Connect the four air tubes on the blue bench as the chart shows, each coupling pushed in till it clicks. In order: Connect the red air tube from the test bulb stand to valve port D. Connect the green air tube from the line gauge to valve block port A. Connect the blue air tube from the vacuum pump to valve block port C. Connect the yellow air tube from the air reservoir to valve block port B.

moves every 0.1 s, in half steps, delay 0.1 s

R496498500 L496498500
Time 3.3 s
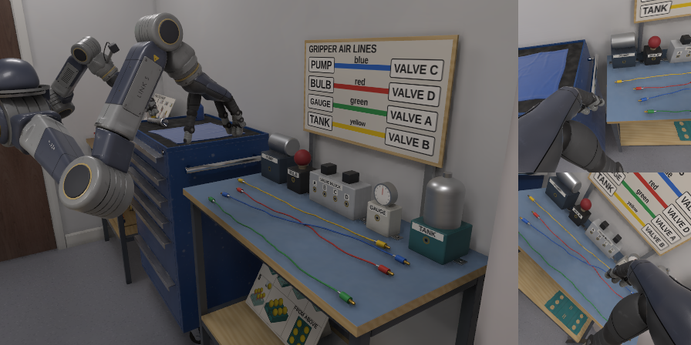C517 R474545470500600500573500568096t515488623i521606624m504606625r487607622l472604602e431556413 L405548575527590466436491424096t515512623i521394624m504394625r487393622l472396602e322545609

B501497499
L498500499 B505490496
R501500498 L501500498 B510480492
B515470488
B519462484
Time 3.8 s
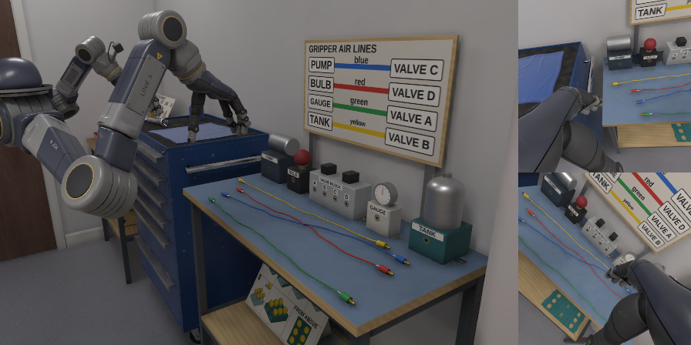C517 R477544467501600500574500567096t515488623i521606624m504606625r487607622l472604602e435556410 L410548573527590466435491424096t515512623i521394624m504394625r487393622l472396602e328545608

B522455481
B524448480
B526444478
B528442477
B528442476
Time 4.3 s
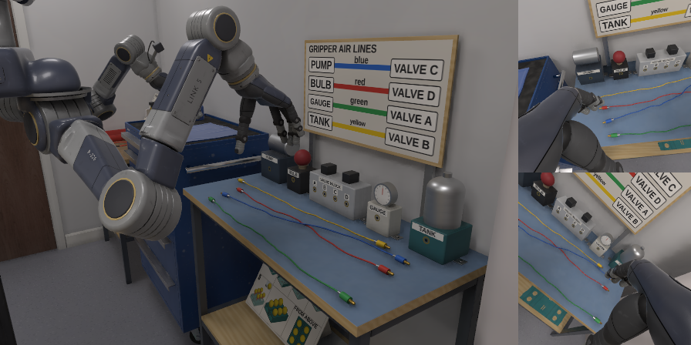C517 R506545442500600500579500561096t515488623i521606624m504606625r487607622l472604602e456556392 L448548552524590464429491430096t515512623i521394624m504394625r487393622l472396602e364545596

B527443477
B526446478
B524450480
B521456482
B517464485
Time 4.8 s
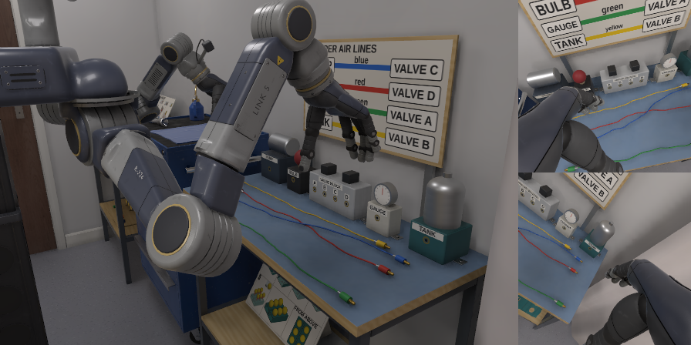C517 R533545413500600500584500554096t515488623i521606624m504606625r487607622l472604602e479556367 L484548529521590462423491436096t515512623i521394624m504394625r487393622l472396602e405545579

B513473489
B509483493
B504492497
hold
hold
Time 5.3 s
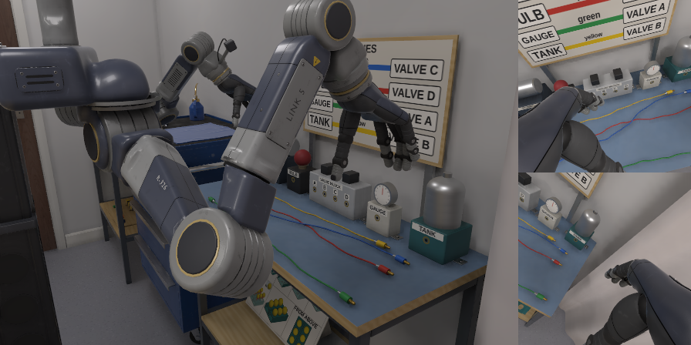C517 R542545403500600500586500551096t515488623i521606624m504606625r487607622l472604602e488555356 L496548520520590462422491439096t515512623i521394624m504394625r487393622l472396602e422545571

hold
hold
hold
hold
hold
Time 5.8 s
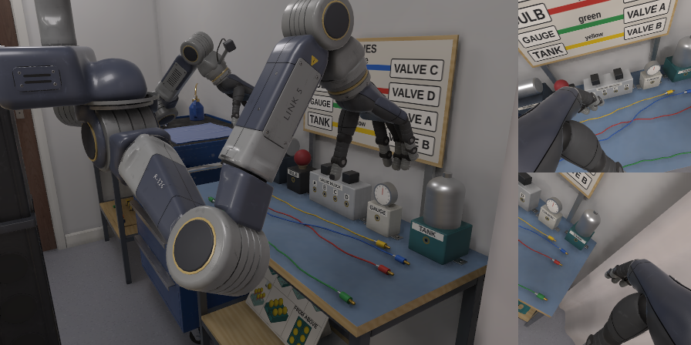C517 R542545403500600500586500551096t515488623i521606624m504606625r487607622l472604602e488556357 L496548520520590461422491439096t515512623i521394624m504394625r487393622l472396602e422545571

hold
E505503
E525513
E552526
E570534
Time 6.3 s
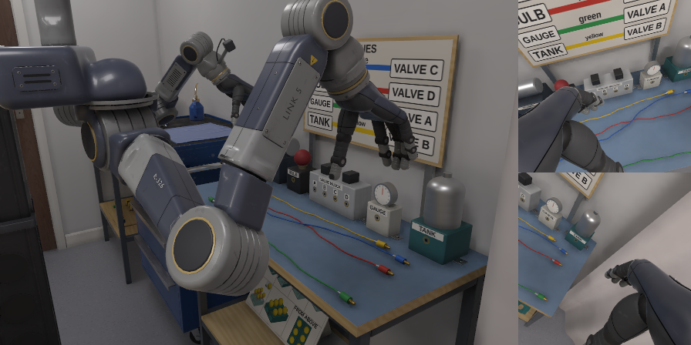C517 R541545403500600500586500551096t515488623i521606624m504606625r487607622l472604602e488556356 L496548520520590461422491439096t515512623i521394624m504394625r487393622l472396602e422545571

E567533
E544522
hold
hold
hold
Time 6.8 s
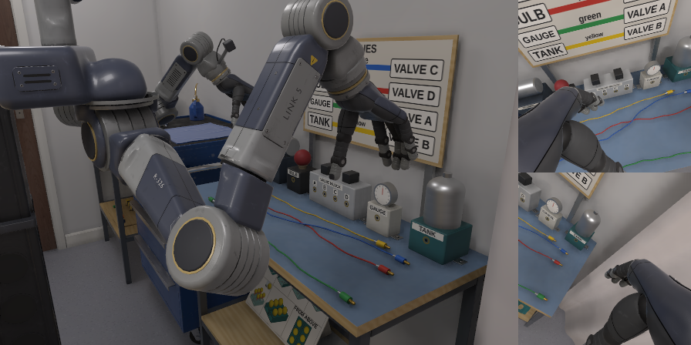C517 R541545403500600500586500551096t515488623i521606624m504606625r487607622l472604602e488556357 L496548520520590461422491439096t515512623i521394624m504394625r487393622l472396602e422545571

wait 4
Li499500500m500508500r500503501
Li497500500m500530494r500525500l501510505
Li495500500m501553474r501555484l504540505
Li495500500m502551453r502559458l507562483
Lm502530457r502538446l506552457
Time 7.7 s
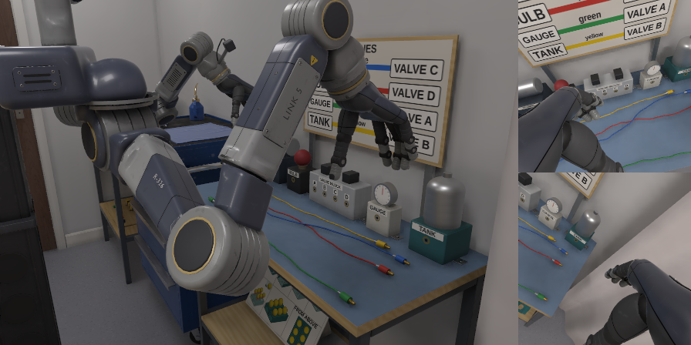C517 R541545403500600500586500551096t515488623i521606624m504606625r487607622l472604602e488556357 L496548520520590461422491439087t515512623i518395624m504427618r488422620l473410608e422545571

Lr502512462l503524456
Ll500502473
Ll500500493
Lr500500499l501500498
Ll501500498
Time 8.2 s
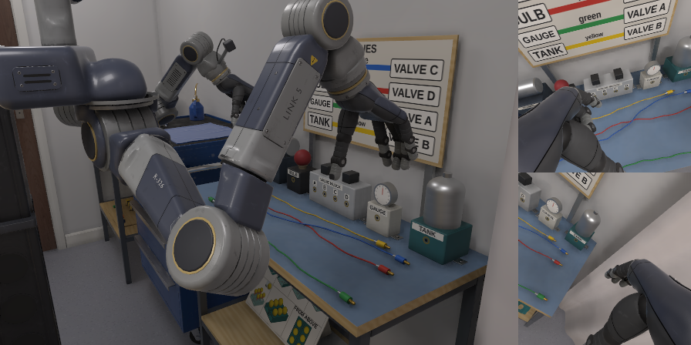C517 R541545403500600500586500551096t515488623i521606624m504606625r487607622l472604602e488556357 L496548520520590461422491439072t515512623i515395624m506457575r490460567l479462562e422545571

Ll500500498
Ll500500499
Rm500499500
Ri498500500m500485500r500492501l500499501 Ll500499500
Ri496500500m500453485r500462496l502480507
Ri495500500m501445465r502437471l505448498
Rm502458453r502447450l507438471
Ri498500500m502483464r502474451l505459452
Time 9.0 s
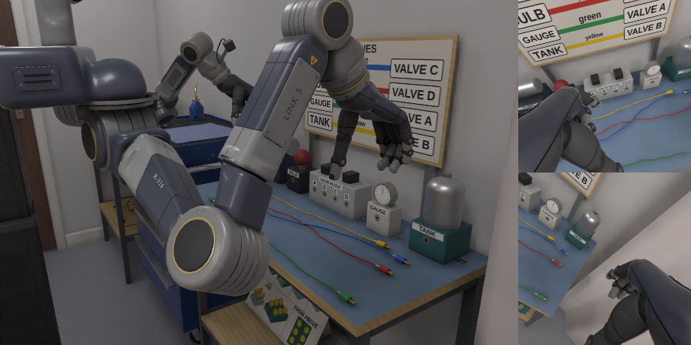C517 R541545403500600500586500551080t515488623i517606624m504561610r487566616l474580609e488556357 L496548520520590461422491439072t515512623i515395624m506457575r490460567l479461560e422545571

Rr501495473l502486462
Rl500500482
hold
Rr500501499
Rr500501499
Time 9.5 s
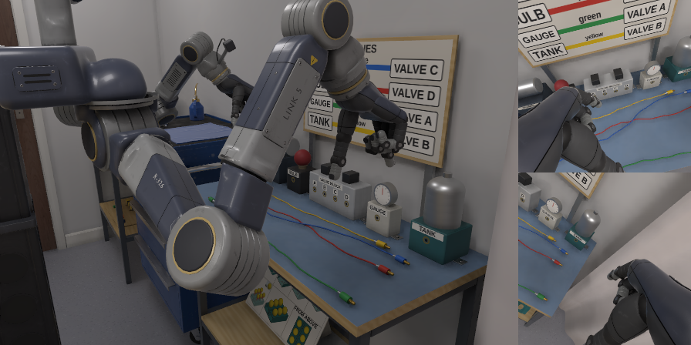C517 R541545403500600500586500551072t515488623i515605624m506544574r490539567l478538560e488556357 L496548520520590461422491439072t515512623i515395624m506457575r490460567l479461560e422545571

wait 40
R499500502t500501500i500499500 L496502502t500499500i500502501
R502510513497500498500t500509501i500491501e496496495 L495512516505500503500t500491502i500515502
R508522526493500496500t500512501i500488501e490492489 L492524533512502507500t500488501i500517501
R512536538488500493500t500515501i500484501e489488487 L487538548521504512500t500485501i500513500
R515548549486498489500t500513500i500486500e498494496 L484548561526504516500t500489500i500510500
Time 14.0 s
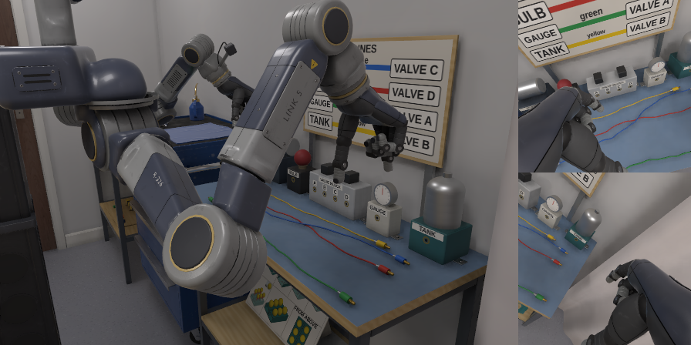C517 R543547406501600498586500551060t515496624i516597625m506544574r490540566l478538560e487555355 L495551523517592465421491439057t515505625i515408626m506457575r490460567l479461560e420545572

R520556556484498488500t500513500i500487500e513508513 L486554566529502518500t500489500i500513500
R523560563482500487500t500514500i500487500e525514524 L488556565531504519500t500488500i500512500
R523564566480500486500t500513500i500487500 L488554563533504520500t500489500i500512500
R522564565479498485500t500510500i500488500 L486554562533504520500t500490500i500505500
R521564562477498484500t500509500i500496500 L487554560533504520500t500491500i500505500
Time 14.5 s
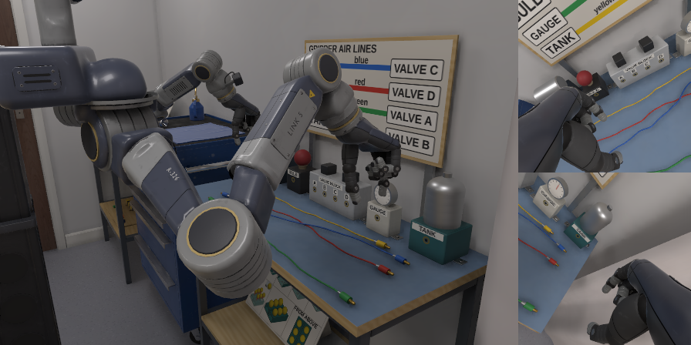C517 R550564421512597481585500552028t515516624i516575625m506544574r490540566l478538560e491556359 L492566542499600492420495440030t515486625i515425625m506457575r490460567l479461560e413545574

R521566562477498484500t500503500i500499500 L489554557533504520500t500491500i500505500
R521566562479498485500t501508498i501490498m500500499r500500499l501501499 L489556557531504519500t500493499i501512498m500500499r500500499l500500499e493490503
R524568561479498485500t500502500i499498500m500499500e536520557 L487558556531504519500t500498500i500502500e493490503
R522570560479498485500t501510498i501491498m500500499r500500499e535522561 L486558557533504520500t501492498i501507498e498496499
R520570559479498485500t501521494i502482494m500500497r500500497l500500497e533516562 L488560558533504520500t500499500i499496501e503500499
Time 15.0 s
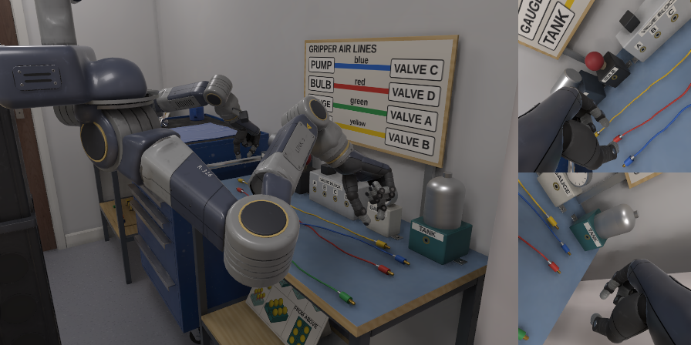C517 R557582437525588461584500554012t516527623i516564624m506544574r490540566l479539559e501560372 L488582559481596522419497442013t515475624i516436625m506457574r490460566l478461559e411543575

R521566557479498485500t500502500i500498500m499500500r500500501l500499500e531512565 L487564560531504519500m500500501e504504498
R521566555482500487500t499491502i498510502m500500501r500500501l500500501e525514567 L487566560532504517500t499503501e507508497
R518560548486500489500i498514504l500500502e519514561 L486564554530504516500
R514552539486498492500m500500501 L488560547526504516500
R510542530488498493500 L493552535519504511500
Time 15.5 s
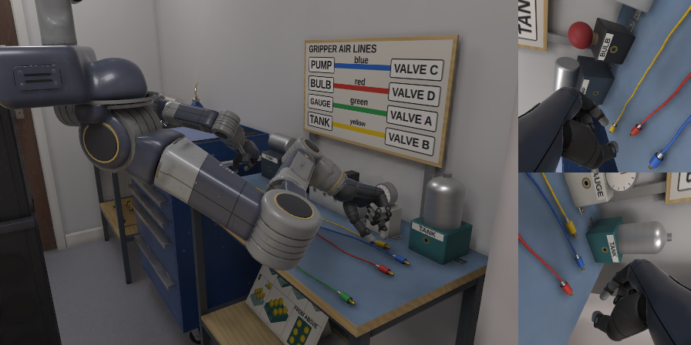C517 R564600452535576445584500554012t515528624i515566625m506544574r490540566l479539559e508564389 L485600577466580550417500445014t515474624i515432626m506457575r490460566l478461559e412544575

R508532521492500493500 L494538525514504508500
R503518511 L494520513509502505500
hold
R498498499
hold
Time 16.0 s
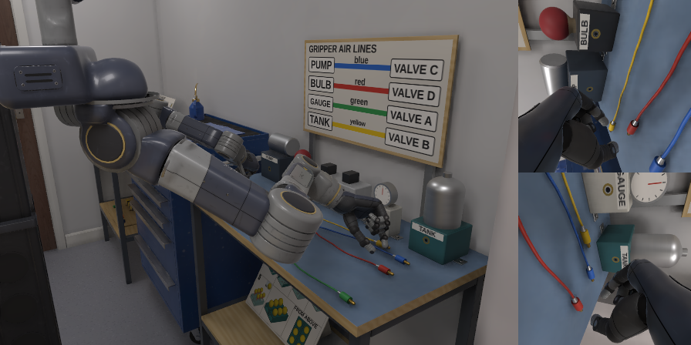C517 R566608458539571441584500555015t515526624i515568626m506544574r490540566l479539560e510566396 L484608584462571560416499446015t515474624i515432626m506457575r490460566l478461559e414547574

hold
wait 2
R497496498
hold
L498500499
hold
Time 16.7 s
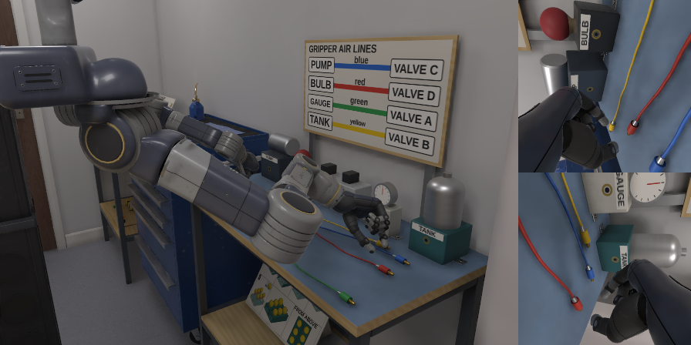C517 R566608458539571441584500555015t515526624i515568626m506544574r490540566l479539560e510566396 L484608584462571560416500446015t515474624i515432626m506457575r490460566l478461559e414547574

hold
Le497516498
Le484552492
Le479576485
Le478580478
Le483580471
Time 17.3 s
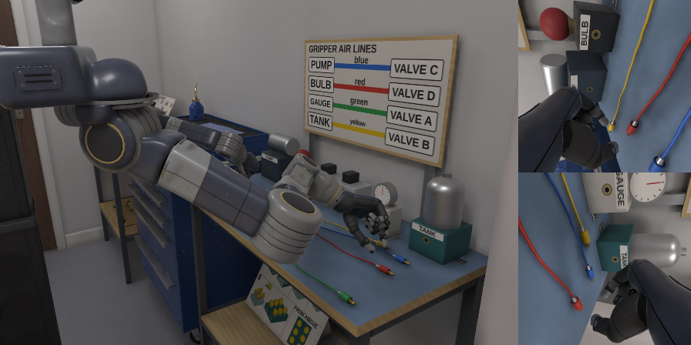C517 R566608457539571441584500555015t515526624i515568626m506544574r490540566l479539560e510566396 L484608584462571559416499446015t515474624i515432626m506457575r490460566l478461559e411557572

Le484578465
L498498499501500498500e490574459
Le493570454
Le498566450
Le502560447
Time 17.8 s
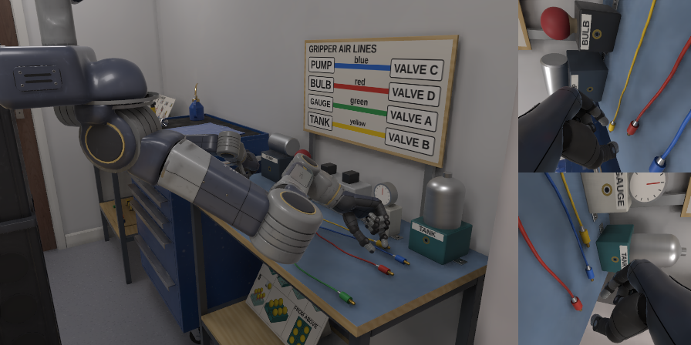C517 R566607457539571441584500555015t515526624i515568626m506544574r490540566l479539560e510566396 L484608584462571559416500446015t515474624i515432626m506457575r490460566l478461559e406578562

Le504554444
Le506550443
Le509544442
Le512538442
Le514532443
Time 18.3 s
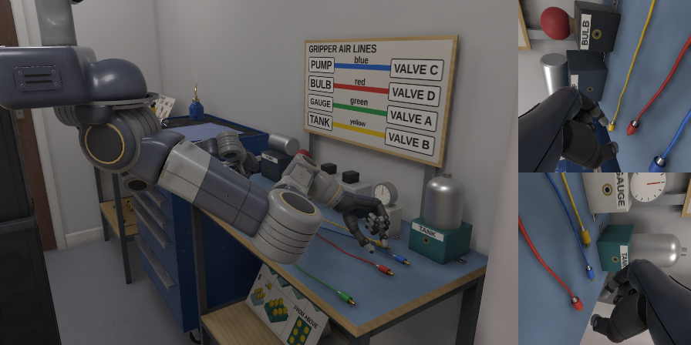C517 R566608457539571441584500555015t515526624i515568626m506544574r490540566l479539560e510566396 L484608584462571559416500446015t515474624i515432626m506457575r490460566l478461559e407593546

Le514528446
Le514520454
hold
hold
L497500501
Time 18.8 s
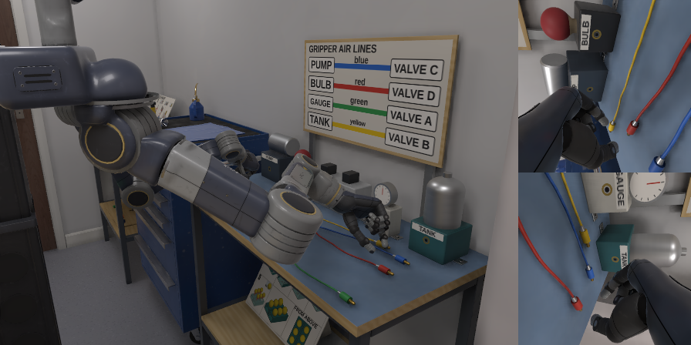C517 R566608457539571441584500555015t515526624i515568626m506544574r490540566l479539560e510566396 L484608584462571559416500446015t515474624i515432626m506457575r490460566l478461559e409600534

hold
hold
Re493512503
Re480540506
Re468558511
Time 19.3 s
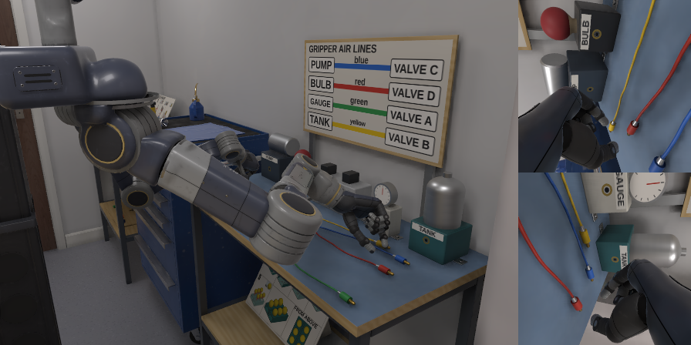C517 R566607457539571441584500555015t515526624i515568626m506544574r490540566l479539560e509567396 L484608584462571560416500446015t515474624i515432626m506457575r490460566l478461559e409599534

Re462562517
Re462560521
Re461556526
Re460550527
Re458546531
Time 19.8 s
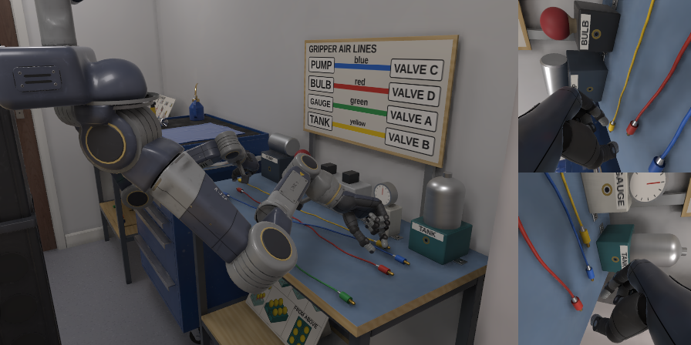C517 R566608457538571441584500555015t515526624i515568626m506544574r490540566l479539560e499584400 L484608584462571559416500446015t515474624i515432626m506457575r490460566l478461559e409600534

Re464538529
hold
hold
hold
R503510495 L499510502
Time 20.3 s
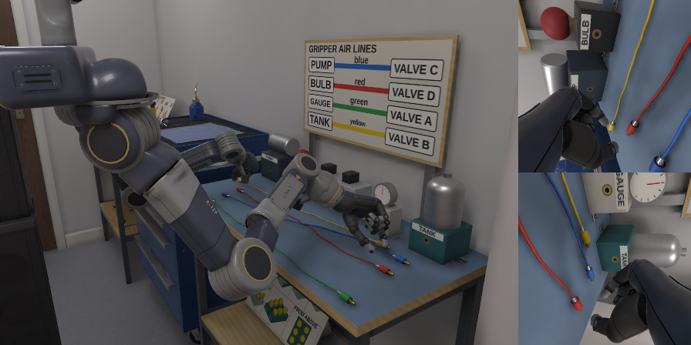C517 R566608458539571441584500555015t515526624i515568626m506544574r490540566l479539560e492591405 L484608584462571559416500446015t515474624i515432626m506457575r490460566l478461559e409600534

R508522491500498500500 L499524506
R511530490 L499532509
R508534491 L500534507
R505534491 L500532504
R503530495 L499526502
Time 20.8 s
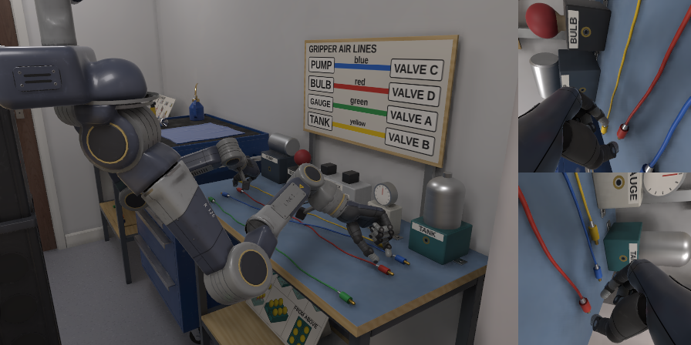C517 R568614456539571441583500555015t515526624i515568626m506544574r490540566l479539560e490593404 L484615585462571559416500446015t515474624i515432626m506457575r490460566l478461559e408601533

R501522498 L497520501
R498516499 L497514501
hold
R498502499 L498502499
hold
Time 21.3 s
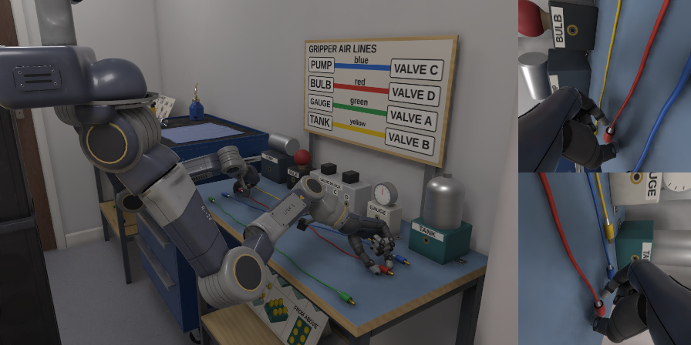C517 R569620455539571441583500555015t515526624i515567625m506544574r490540566l479539560e488594404 L484620586462571559416500446015t515474624i515432626m506457575r490460566l478461559e406601531

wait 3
L498498499
Ri500501500
hold
Rt501501501
hold
hold
Rt501507500i500495500 L497500501t500494500i500506500
R499500497 L498502499
Rt500507499i500495500 Lt500494500i500506500
Rt500507500i500494500 Lt501495500i501507500
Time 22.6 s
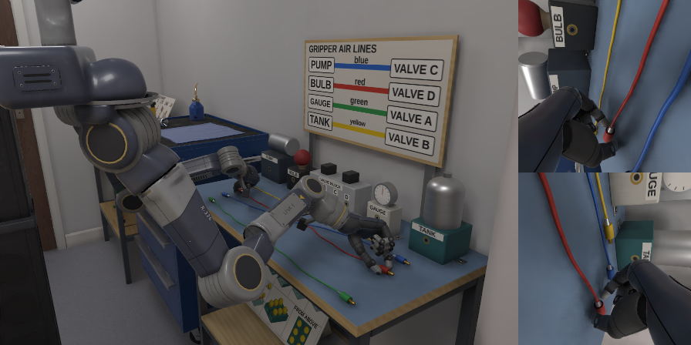C517 R569620455539571441583500555009t515530625i515565626m506544574r490540566l479539560e488594404 L484620586462571560416500446009t514470625i515436626m506457575r490460566l478461559e406602531

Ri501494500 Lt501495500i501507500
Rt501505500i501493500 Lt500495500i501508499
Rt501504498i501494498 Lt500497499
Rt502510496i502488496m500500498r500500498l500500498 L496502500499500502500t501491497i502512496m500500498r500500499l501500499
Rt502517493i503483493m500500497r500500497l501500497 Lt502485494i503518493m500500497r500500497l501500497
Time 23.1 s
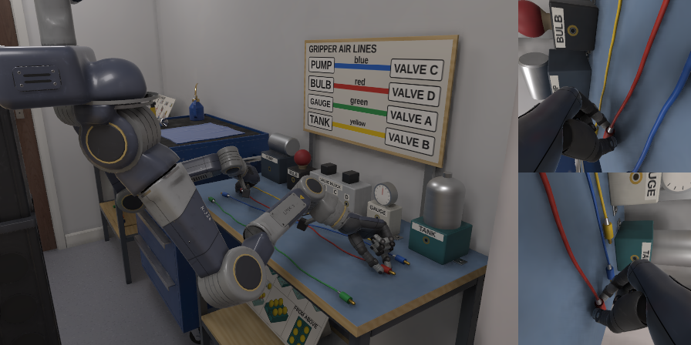C517 R569620455539571441583500556003t515535625i515561627m506544574r490540566l479539560e488594404 L484620586463571560416501446003t515466625i515439627m506457575r490460566l478461559e406601531

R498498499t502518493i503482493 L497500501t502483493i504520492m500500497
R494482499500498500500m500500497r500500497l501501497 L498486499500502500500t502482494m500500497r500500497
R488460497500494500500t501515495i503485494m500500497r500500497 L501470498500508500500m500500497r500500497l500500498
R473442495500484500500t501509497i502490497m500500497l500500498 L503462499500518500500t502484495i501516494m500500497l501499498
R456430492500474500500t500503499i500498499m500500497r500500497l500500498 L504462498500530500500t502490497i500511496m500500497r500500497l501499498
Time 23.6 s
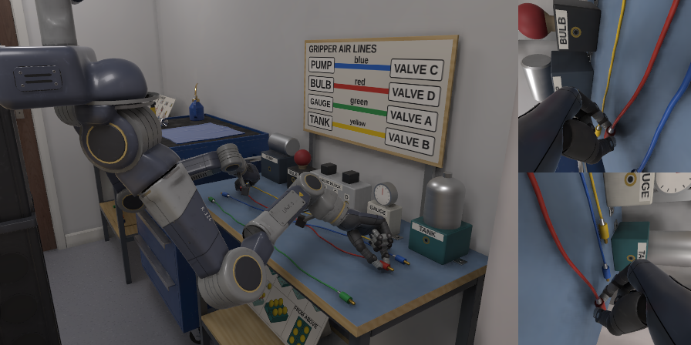C517 R568616455540571442582500557000t515540623i516555624m506544570r490540562l479540555e487594403 L484617586464571561414500449002t515465624i518442626m507457570r490460562l479461556e406601532

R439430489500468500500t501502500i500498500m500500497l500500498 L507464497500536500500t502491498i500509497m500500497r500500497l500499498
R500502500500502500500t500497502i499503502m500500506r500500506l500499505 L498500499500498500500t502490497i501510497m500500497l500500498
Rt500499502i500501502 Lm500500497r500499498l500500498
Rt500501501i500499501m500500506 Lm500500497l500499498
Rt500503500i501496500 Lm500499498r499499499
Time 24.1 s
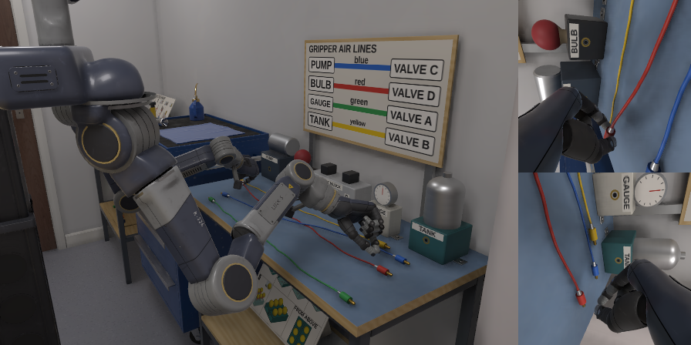C517 R564609454545571446576500565000t515540624i516556625m506544573r490540564l479539558e485595400 L485613586470571564409500458002t515466624i516441626m507456566r491460558l479460552e405602532

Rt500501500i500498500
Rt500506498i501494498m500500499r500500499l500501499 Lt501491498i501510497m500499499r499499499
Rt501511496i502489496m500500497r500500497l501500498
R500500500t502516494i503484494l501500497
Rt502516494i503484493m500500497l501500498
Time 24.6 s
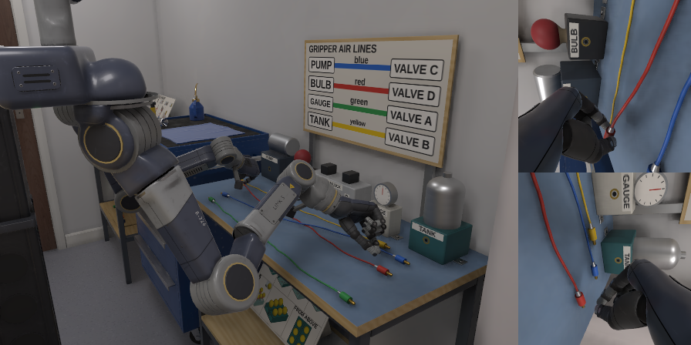C517 R564609454545571446576500564000t515542624i517552625m506544573r490540565l479539558e485595400 L485613586470571564409500458003t515466625i516441626m507455563r490458557l478459551e405602532

R501494505500506500500t501511496i501489495m500500499
R505486515501518498500t500498499i495500498m500500501r500500501l500500501
R505486515501516498500t502482501i492516501m500500503r500500502l500500502
Rt503480502i495518501m500500503
R498496499498502499500r500500502l500500502
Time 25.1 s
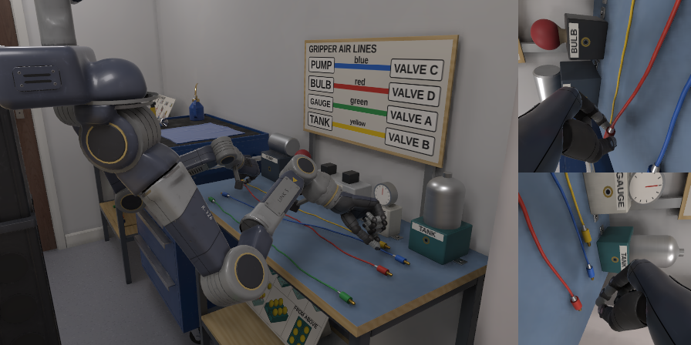C517 R565607457541571443582499558000t512541623i518553624m506544572r490540564l479539558e489593404 L485613586470571564409500458003t515466625i516441626m507455563r490458556l478458551e405602532

Rt500493501m500500501 L497498498
R498498499500500500500i499502500
hold
R502508497
R504520493
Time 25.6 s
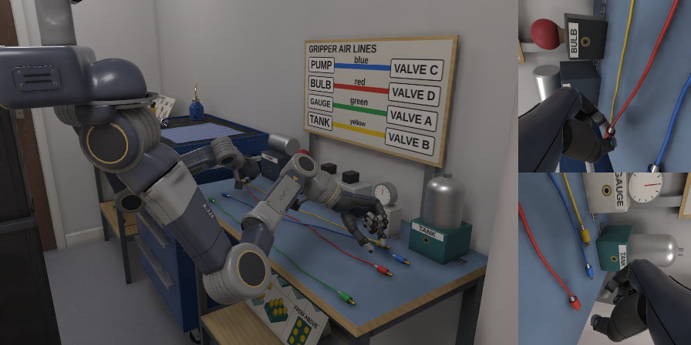C517 R565607457540571442582500557015t515525625i515568625m506544574r490540566l479539559e489593405 L485613586470571564409500458003t515466625i516441626m507455563r490458556l478458551e405602531

R506530490500502500500
R507538488e492504493
R503538490
R501532494
R501524498
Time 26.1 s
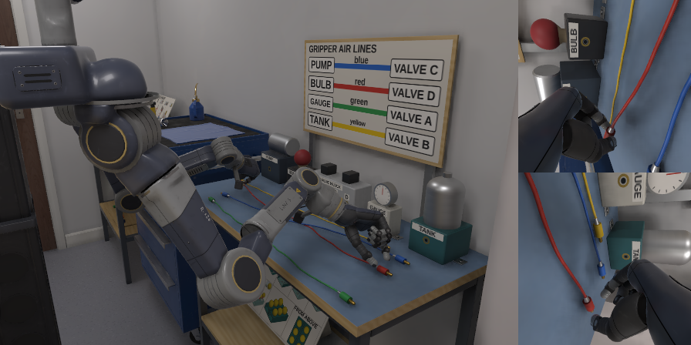C517 R567614454540571441583500556015t515525625i515568625m506544574r490540566l479539559e487595403 L485613586470571564409500458003t515466625i516441626m507455563r490458556l478458551e405602531

R499518497
R498510499
hold
R498500499
hold
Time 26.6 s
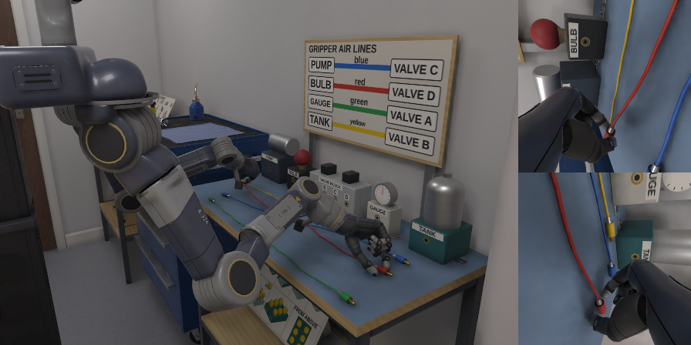C517 R567620454540571442583500556015t514525625i515568625m506544574r490540566l479539559e485596403 L485613586470571564409500458003t515466625i516441626m507455563r490458556l478458551e405602531

Rt501503500i500499500
Rt501507500i500496500
R498500499
Rt501506500i500495500
Rt500506500i500495500
Rt501506500i501495500
Rt501506500i501495500
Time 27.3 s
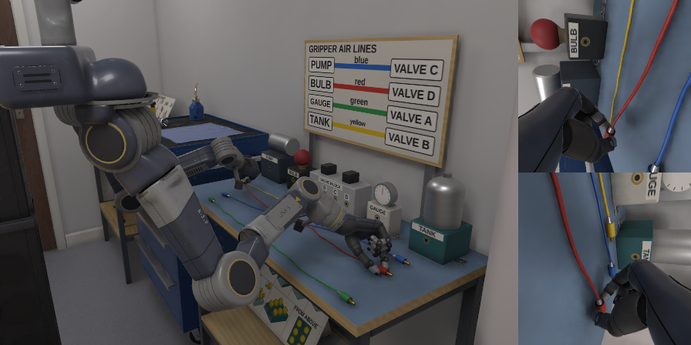C517 R567620454540571442583500556006t514533625i515563626m506544574r490540566l479539559e485596403 L485613586470571564409500458003t515466625i516441626m507455563r490458556l478458551e405602531

Rt501503499i501497499 Lt502490497i501509497r500499500
Rt501509497i501490497m500500499r500500499l500500499
Rt502515494i503484494m500500497r500500497l500500497
Rt502518493i503482493l501500497
R497488498i503482493m500500497r500500497 L505490499500502500500
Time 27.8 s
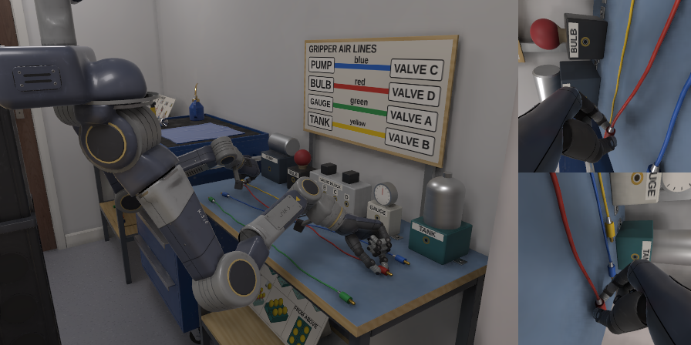C517 R567620454540571442583499556002t515536624i515561626m506544573r490540565l479539558e485596403 L485613586470571564409500458003t516466625i516441626m507455563r490458557l478458551e405602531

R492470498500498500500m500500497r500500497l501501498 L515478498
R480446495500488500500t501514495i502486495m500500497l500500498 L518474497500512500500
R462432493500476500500t501509498i501491498m500500497r500500497l500500498 L516476496501524498500
R442428491500468500500t501508498m500500497r500500497l500500498e473508463 L513478494501530498500
R431432491500466500500t502510497i502489497m500500497l500501498e467510461 L512480491500534500500
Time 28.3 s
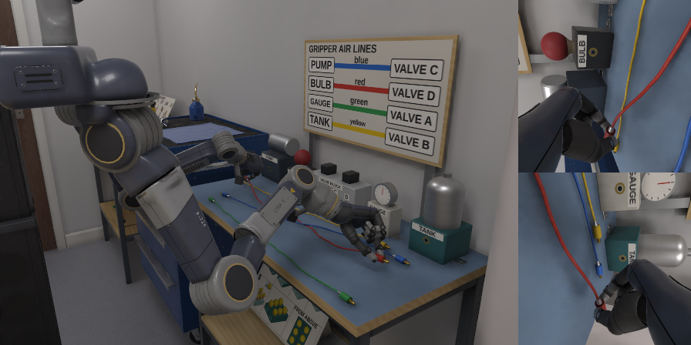C517 R563610454545571446577500564002t515536624i515560625m506544569r491540561l479539555e483596400 L490609585477571567406500467003t516466625i516441626m507455563r490457557l478458551e406601533

R428442499500464500500t501513496i502487496m500500497r499501498l500501498 L514484492500534500500
R427452512499462502500t501515495i502486495m500500497 L514486492498532499500t501490497i502510497
R429464529499462502500t502516494i503484494m500500497r500501498l500501499 L515490490498532499500t500491497
R431476545500464500500t502518493i503483493m500501498r500501499l500501499 L515490490500532500500t500490497
R436488552500464500500r500501499e495502497 L514492488500532500500i501510497
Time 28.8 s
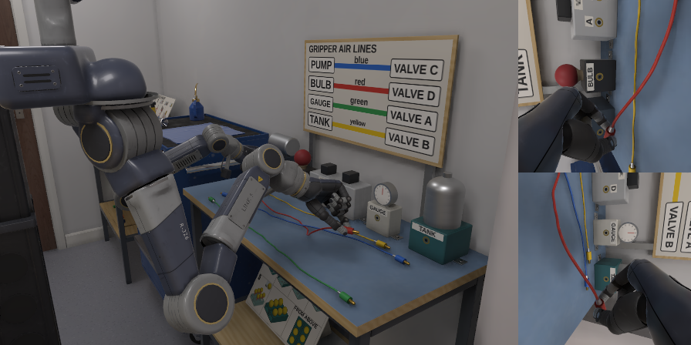C517 R544595457562571465550499587001t514536625i516560626m507544564r490541558l479541552e474599393 L495605583499571570400500498003t516466625i516441626m507455563r490457557l478458551e402601535

R441496555499464502500t502514495i502486495r500501499l500501499e502500497 L513494487501532498500
R447500557500462500500r500501499e504496498 L513496487500532500500
R453502563500462500500t502511497i502489497r500501499 L513498487498534499500t501491497
R461506568500464500500t501509497i501491497r499502499 L514500488498534499500
R468510572502464501500t501508498i501492498r499501500 L514502488500532500500t502489497i502511497
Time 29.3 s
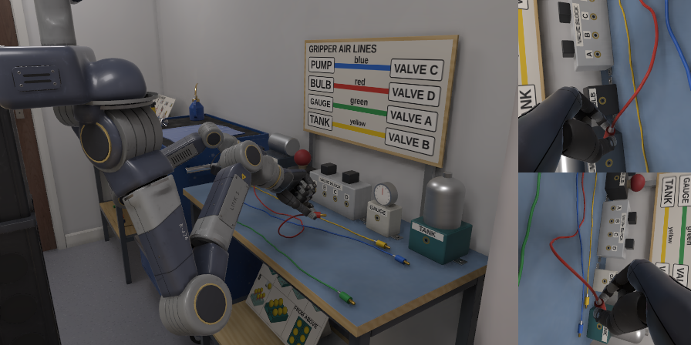C517 R530593471570570486520500598002t515536624i516560625m507545563r490542556l478542551e474599393 L499603580518571568403500526003t515466625i516441626m507455563r490457557l478458551e399600537

R482514576502462501500t501510497i501490497 L516502489500532500500t501490497i501509497e493486526
R498518576500462500500t501512496i502489496 L516502489498532499500
R516520575500462500500t501514496i502487496 L517504491498532499500t501489497i502511497
R529522571502462501500t502515495i503485495 L518506494500534500500t501491497i502510497
R542526570502462501500t502517494i503484494 L518506497500534500500
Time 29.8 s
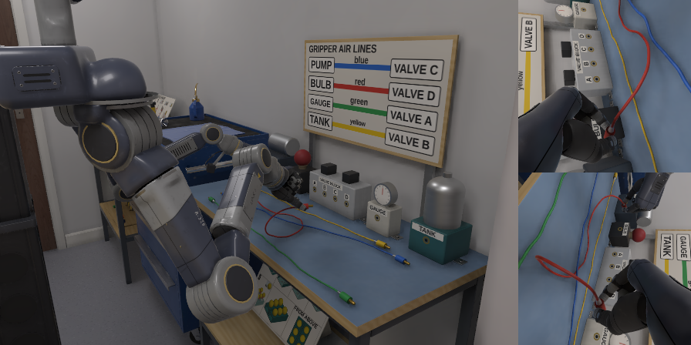C517 R527598496570571513481501598002t514535624i516560625m507545563r489543556l478542551e486593396 L506604577541571558418500557003t515465624i516441626m507455563r490457557l478458551e398597543

R551528570502462501500t502518493i503482493 L519508500500532500500t501490497i502511497
R560528567503468499500t502517494 L520510505500532500500t501489497
R570526559503474499500 L519510511498532499500t501490497i501509497
R567522548503484499500 L520512514498528499500
R562518537 L524512514500524500500
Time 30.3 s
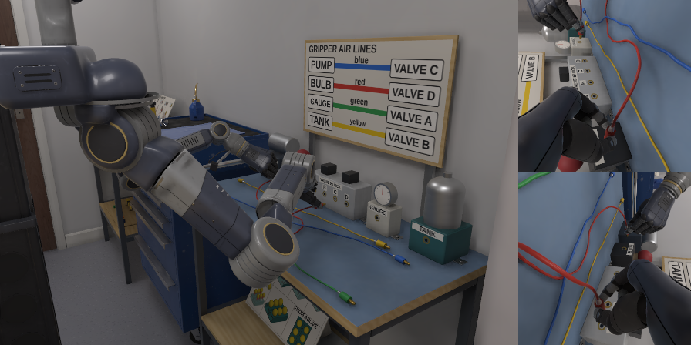C517 R541606515561571534451500587002t514536624i516560625m507545563r489543556l478542551e503580403 L512607577556571542440500580003t515465624i517441627m507455563r490457557l478458551e401590551

R547516526 L525510513501514498500
R535510519 L522508511501506498500
R520504510t503517494i502484494 L515504507
Rt502512496i501489496
Rt502508498i501492498
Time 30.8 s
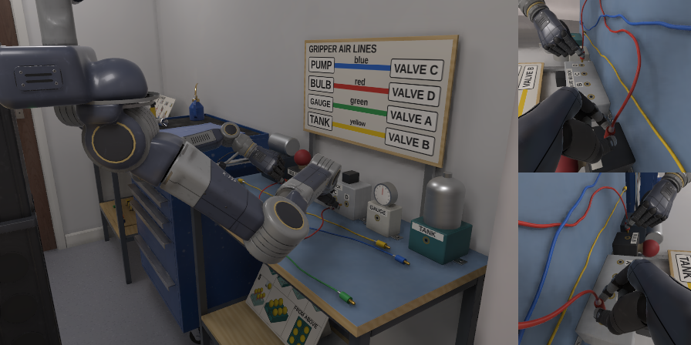C517 R553610523560571536449499586002t514536624i516560625m507545563r489543556l478542551e506576413 L519610581561571535450501586003t515465624i516441626m507455563r490457557l478458551e408585555

L497498498
hold
R498500499l500499501
hold
R498500499
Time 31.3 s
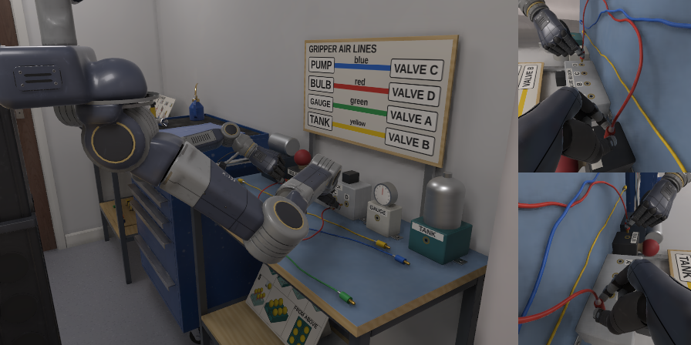C517 R553610523561571536449499586003t515535625i515560626m507545563r489543556l478542551e506576413 L519610581561571535450501586003t515465624i516441626m507455563r490457557l478458551e408585555

hold
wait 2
R501498498500498500500 L503498499
R505498499 L506498501
R509496501 L508496502
R510496503 L510496503500502500500
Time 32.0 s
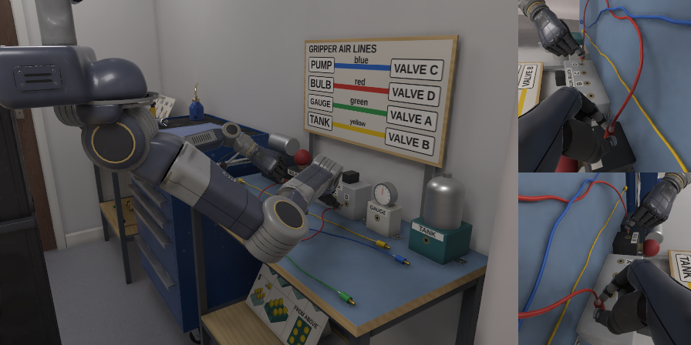C517 R554610523560571537448499586003t515535625i515560626m507545563r489543556l478541552e506576413 L519610581561571535450501586003t515465624i516441626m507455563r490457557l478458551e409585555

R510498503 L509498505
R510500503 L509498505500500500500
R507498504 L509498505
R505496503 L507498504
hold
